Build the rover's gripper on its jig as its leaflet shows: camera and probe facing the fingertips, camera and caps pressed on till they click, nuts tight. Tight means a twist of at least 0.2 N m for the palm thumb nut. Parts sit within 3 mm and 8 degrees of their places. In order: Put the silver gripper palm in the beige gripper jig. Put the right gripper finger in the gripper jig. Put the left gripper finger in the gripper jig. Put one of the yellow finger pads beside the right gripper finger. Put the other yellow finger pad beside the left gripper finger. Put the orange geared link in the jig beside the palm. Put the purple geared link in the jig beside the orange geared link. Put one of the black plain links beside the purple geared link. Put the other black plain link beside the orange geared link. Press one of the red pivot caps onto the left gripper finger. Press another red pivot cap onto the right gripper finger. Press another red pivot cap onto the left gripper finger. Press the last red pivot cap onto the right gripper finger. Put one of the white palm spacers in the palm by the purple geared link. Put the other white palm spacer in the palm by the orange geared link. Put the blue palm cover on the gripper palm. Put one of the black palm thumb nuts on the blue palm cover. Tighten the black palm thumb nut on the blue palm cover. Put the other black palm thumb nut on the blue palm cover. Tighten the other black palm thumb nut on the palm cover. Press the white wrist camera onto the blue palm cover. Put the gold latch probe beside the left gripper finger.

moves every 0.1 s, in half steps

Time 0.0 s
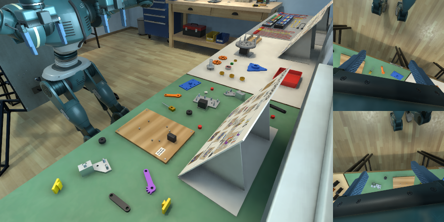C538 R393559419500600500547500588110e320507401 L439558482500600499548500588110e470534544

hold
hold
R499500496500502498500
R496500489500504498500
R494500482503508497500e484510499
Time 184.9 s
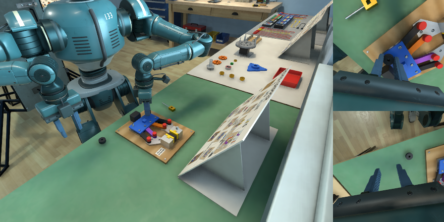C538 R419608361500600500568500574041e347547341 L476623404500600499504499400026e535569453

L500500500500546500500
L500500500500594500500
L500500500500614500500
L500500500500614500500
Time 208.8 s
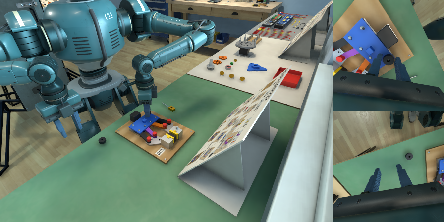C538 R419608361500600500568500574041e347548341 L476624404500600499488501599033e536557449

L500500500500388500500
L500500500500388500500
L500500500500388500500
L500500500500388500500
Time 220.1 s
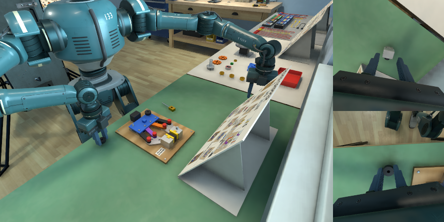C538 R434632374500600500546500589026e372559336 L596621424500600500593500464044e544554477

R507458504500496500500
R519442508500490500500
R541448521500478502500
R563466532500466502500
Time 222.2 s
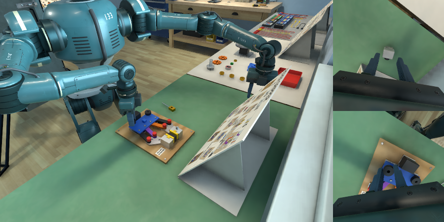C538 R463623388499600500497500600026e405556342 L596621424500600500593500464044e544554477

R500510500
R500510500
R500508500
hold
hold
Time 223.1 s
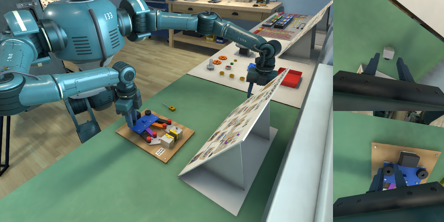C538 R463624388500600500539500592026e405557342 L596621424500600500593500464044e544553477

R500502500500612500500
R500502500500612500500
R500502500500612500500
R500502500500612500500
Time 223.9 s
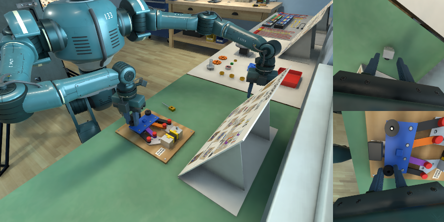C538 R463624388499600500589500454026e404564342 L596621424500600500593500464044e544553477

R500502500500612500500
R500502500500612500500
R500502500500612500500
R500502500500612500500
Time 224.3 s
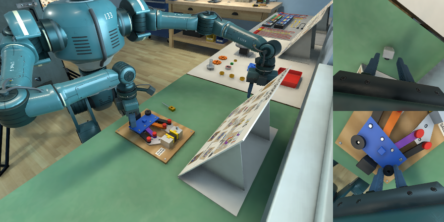C538 R463624388499600500526500404026e403568343 L596621424500600500593500464044e544553477

R500502498500612500500
R500502500500610500500
R500502500500612500500
R500502500500612500500
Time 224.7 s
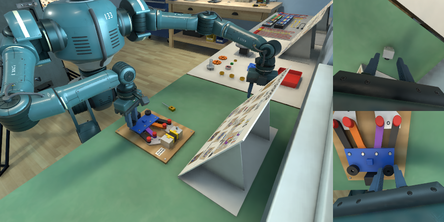C538 R463624388499600500447500415026e402572344 L596621424500600500593500464044e544553477

R500502500500612500500
R500502500500612500500
R500502500500612500500e497518505
R500502500500610500500
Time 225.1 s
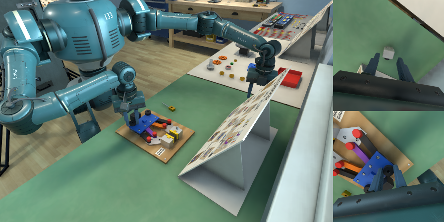C538 R463624388499600500402499481026e402577345 L596621424500600500593500464044e544553477

R500502500500610500500
R500502498500612500500
R500502498500604500515
R500502498500566500507
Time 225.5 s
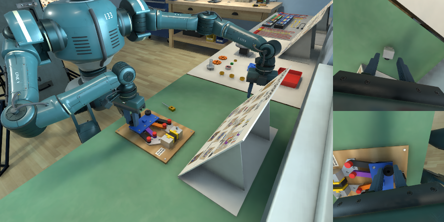C538 R463624388499600500416499554026e401582347 L596621424500600500593500464044e544553477

R500502498500526500500
hold
hold
hold
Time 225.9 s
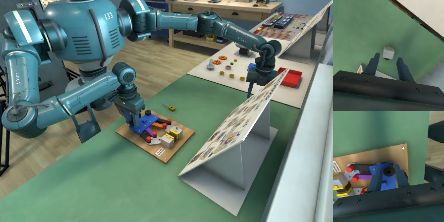C538 R463625388499600500418499558033e401583348 L596621424500600500593500464044e544553477

R500500502500492500500
R500500502500454500500
R500500500500412500500
R500500498500390500500
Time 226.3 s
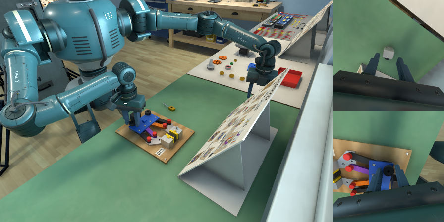C538 R463625388499600500402499518033e401581347 L596621424500600500593500464044e544553477

R500500500500388500500
R500500500500388498500
R500500500500386498500
R500498500500386500500
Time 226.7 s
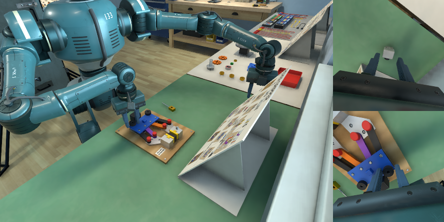C538 R463625388500600500421500439033e401575345 L596621424501600500593500464044e544553477

R500498500500388500500
R500500500500388500500
R500500500500388500500
R500500500500388500500
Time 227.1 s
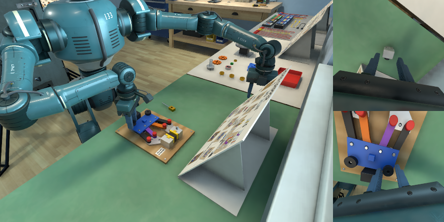C538 R463625388499600500491500400033e402570343 L596621424500600500593500464044e544553477

R500500502500386500500
R500500500500386500500
R500500500500388500500
R500500500500388500500
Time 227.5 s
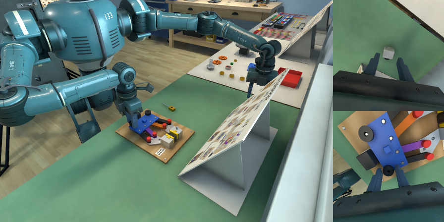C538 R463625388499600500568500427033e403566343 L596621424500600500593500464044e544553477

R500500500500388500500
R500500500500388500500
R500500500500386500500
R500500502502386500500
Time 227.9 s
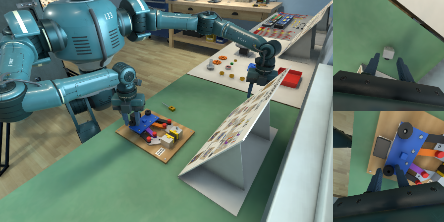C538 R463625388499600500600501502033e404563342 L596621424500600500593500464044e544553477

R500500500500388500500
R500500500500388500500
R500500500500388500500
R500500500500388500500
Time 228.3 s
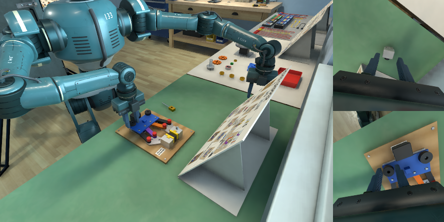C538 R463625388500600500566500575033e404560342 L596621424500600500593500464044e544553477

R500500500500388500500
R500500500500386500500
R500500500500386500500
R500500500500388500500
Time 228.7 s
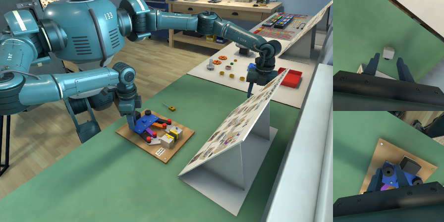C538 R463625388500600500488500599033e405557342 L596621424500600500593500464044e544553477

R500500500500396500480
R500500500500434500500
R500500500500476500500
R500500500500496500500
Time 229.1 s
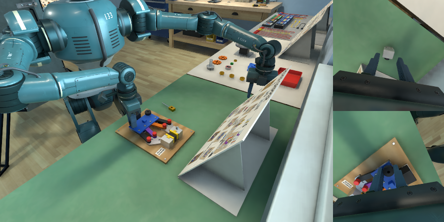C538 R463625388500600500451500587026e405555342 L596621424500600500593500464044e544553477

hold
hold
R500498500500546500500e502494500
R500498500500592500500
R502498500500612500500
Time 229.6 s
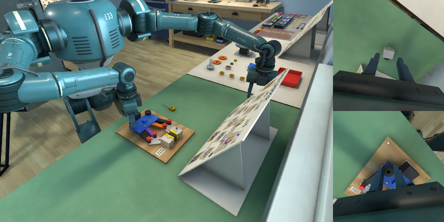C538 R463625388500600500481500598026e405555342 L596621424500600500593500464044e544554477

R500498500500612500500
R500498500500612500500
R500498500500614500500
R500498500500614500500
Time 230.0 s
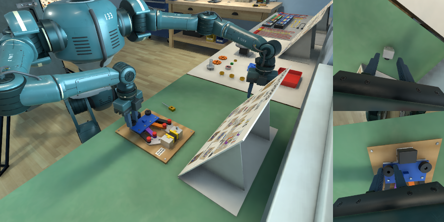C538 R463625388499600499560501580026e405558342 L596621424500600500593500464044e544554477

R500500498500612500500
R500500498500612498500
R500498500500614498500
R500498500500614500500
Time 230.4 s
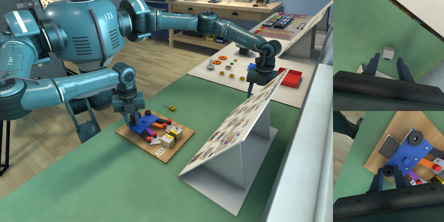C538 R463625388500600500600500509026e404561342 L596621424500600500593500464044e544554477

R500498500500612500500
R500498500500612500500
R500498500500612500500
R500498500500612500500
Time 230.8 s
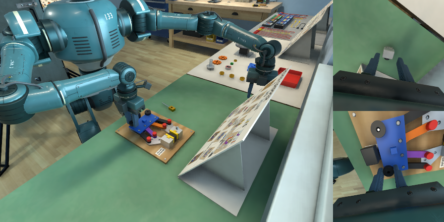C538 R463625388499600500574500432026e404565342 L596621424500600500593500464044e544554477

R500498500500612498500
R500500500500614498500
R500498500500614500500
R500498500500612500500
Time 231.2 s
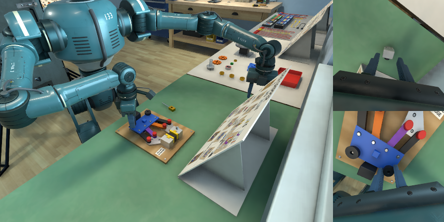C538 R463625388499600500499500400026e403569343 L596621424500600500593500464044e544554477

R500498500500612500500
R498498500500612500500
R500498500500614500500
R500500500500614500500
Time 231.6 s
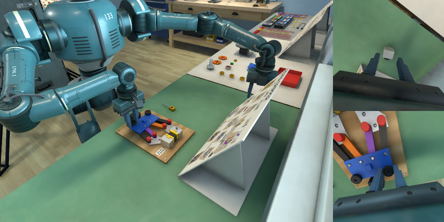C538 R463625388499600500426499433026e402574344 L596621424500600500593500464044e544554477

R500500500500612498500
R500498500500612498500
R500498500500612500500
R500498500500612500500
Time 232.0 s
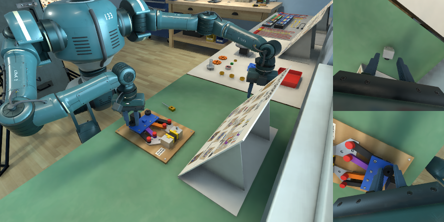C538 R463625388499600500400499510026e401579346 L596621424500600500593500464044e544554477

R500498500500606500515
R500498500500568500507
hold
hold
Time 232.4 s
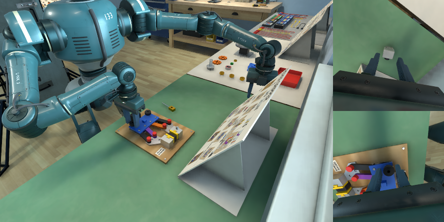C538 R463625388499600500418500557033e401583348 L596621424500600500593500464044e544554477

R500502502500492500500
R500502502500454500500
R500500500500412500500
R500500498502392500500
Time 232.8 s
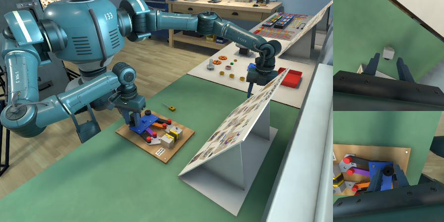C538 R463625388499600499404500527033e401580347 L596621424500600500593500464044e544554477

R500500500502388500500
R500500500500386500500
R500498500500386498500
R500498500500388500500e504470491
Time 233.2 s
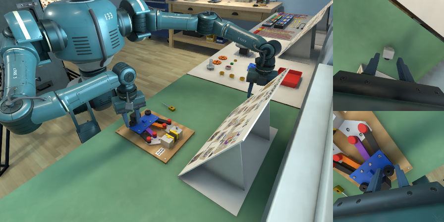C538 R463625388499600500415499447033e402575345 L596621424500600500593500464044e544554477

R500500500500388500500
R500500502500386500500
R500500500500388500500
R500500500500388500500
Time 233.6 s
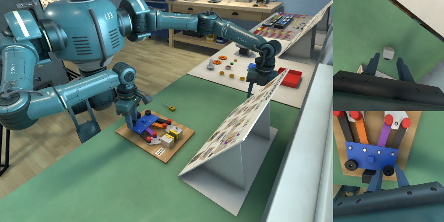C538 R463625388499600500482500402033e403570343 L596621424500600500593500464044e544554477

R500500500500388500500
R500500500500386500500
R500500500502386500500
R500500500502388500500
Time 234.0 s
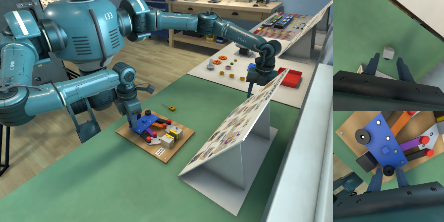C538 R463625388499600500561500421033e403566343 L596621424500600500593500464044e544554477

R500500500500388500500
R500500500500388500500
R500500500500386500500
R500500500500386500500
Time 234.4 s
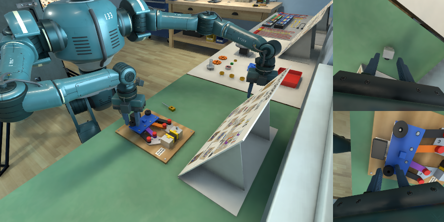C538 R463625388499600500600501492033e404562342 L596621424500600500593500464044e544554477

R500500500500388500500
R500500500502388500500
R500500500502388500500
R500500500500388500500
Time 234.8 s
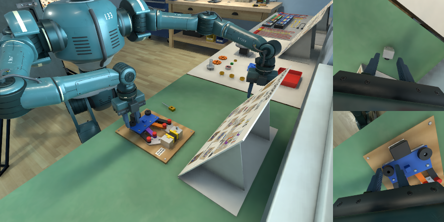C538 R463625388499600500573500568033e404559342 L596621424500600500593500464044e544554477

R500500500500386500500
R500498500500386500500e502482498
R500498500500388500500
R500500502500388500500
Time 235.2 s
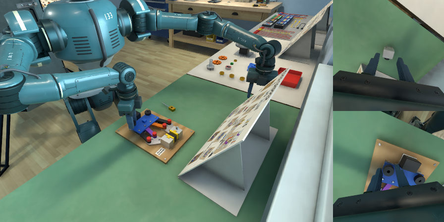C538 R463625388499600500498500600033e405556342 L596621424500600500593500464044e544553477

R500500500500394500480
R500500500500434500500
R500500500500476500500
hold
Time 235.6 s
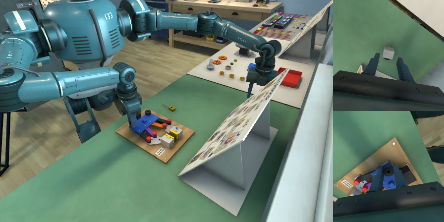C538 R463625388499600500450500587025e406555342 L596621424500600500593500464044e544553477

hold
hold
R500500500500546500500
R500500500500592500500
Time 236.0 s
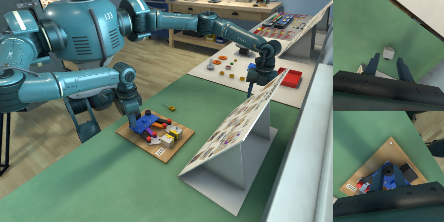C538 R463625388499600500471500596025e406555342 L596621424500600500593500464044e544553477

R500500500500612500500
R500500500500614500500
R500500500500614500500
R500500500500612500500
